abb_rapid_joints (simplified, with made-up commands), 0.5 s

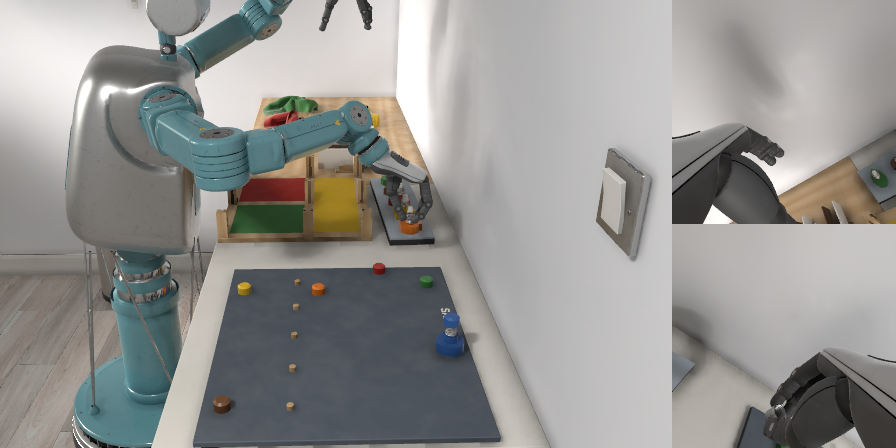R joints 113 81 -96 112 56 -70 62, 551 -454 120, 8 -4 -100, 90 -43 9, 11, tips 15 34 124, 22 60 125, 4 58 125. L joints 126 12 -55 74 65 -115 51, 561 81 414, 0 0 -100, -100 0 0, 96, tips 15 12 123, 21 -106 124, 4 -106 125. Torso joints 188. Base. Camera 103 -1614 652, 23 88 -41, 97 -25 0
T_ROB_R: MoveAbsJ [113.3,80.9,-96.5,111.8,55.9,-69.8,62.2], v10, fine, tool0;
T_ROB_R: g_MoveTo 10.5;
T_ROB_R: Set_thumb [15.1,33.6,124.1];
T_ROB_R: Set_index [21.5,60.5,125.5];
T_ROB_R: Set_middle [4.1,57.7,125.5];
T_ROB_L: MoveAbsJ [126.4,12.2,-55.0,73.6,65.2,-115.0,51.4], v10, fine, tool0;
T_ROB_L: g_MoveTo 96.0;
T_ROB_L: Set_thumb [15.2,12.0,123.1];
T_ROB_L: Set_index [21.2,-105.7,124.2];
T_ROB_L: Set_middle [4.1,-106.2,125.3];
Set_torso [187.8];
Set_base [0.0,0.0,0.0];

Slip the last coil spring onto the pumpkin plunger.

T_ROB_R: MoveAbsJ [115.5,70.4,-99.6,111.6,56.5,-68.8,64.9], v200, fine, tool0;
T_ROB_R: g_MoveTo 0.0;
T_ROB_R: Set_thumb [17.1,39.6,122.1];
T_ROB_R: Set_index [21.2,55.8,123.3];
T_ROB_R: Set_middle [4.1,54.7,123.5];
T_ROB_L: MoveAbsJ [126.6,12.1,-54.9,73.4,65.3,-115.0,51.3], v10, fine, tool0;
Set_torso [186.7];
Set_base [0.0,-0.1,0.0];
